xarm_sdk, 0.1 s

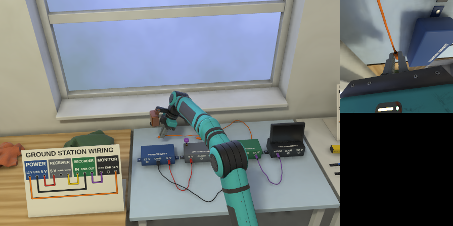R 667 702 76, -28 33 -90, -77 -64 0, 11. Camera -576 39 1253, 72 36 -59, 42 -91 -3
arm.set_servo_cartesian([667.4, 702.5, 75.7, 179.7, 25.8, -50.2])
arm.set_gripper_position(85)

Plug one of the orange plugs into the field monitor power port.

arm.set_servo_cartesian([678.2, 683.8, 137.8, 180.0, 25.8, -57.1])
arm.set_gripper_position(0)
